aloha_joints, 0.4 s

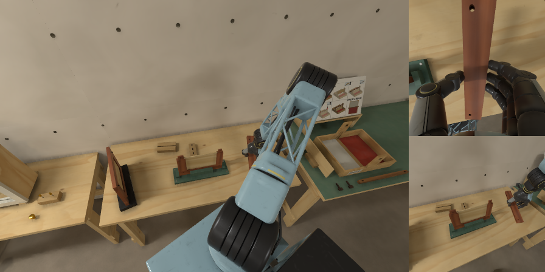R joints 69 67 14 103 57 -8 5, 438 -564 123, 20 -19 -96, -61 -79 2, 44, tips 0 -38 176, 30 29 178, 0 29 178, -30 29 178. Torso joints 848. Camera 3 156 1178, 54 -39 -74, -59 -81 0
[1.203, 1.171, 0.236, 1.795, 0.993, -0.136, 0.089, 0.29, 0.000, -0.038, 0.176, 0.030, 0.029, 0.178, 0.000, 0.029, 0.178, -0.030, 0.029, 0.178, 0.848]

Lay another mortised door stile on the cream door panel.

[1.462, 1.241, 0.515, 1.876, 0.710, -0.393, 0.202, 0.19, 0.000, -0.017, 0.170, 0.030, 0.018, 0.175, 0.000, 0.017, 0.175, -0.030, 0.018, 0.175, 0.850]
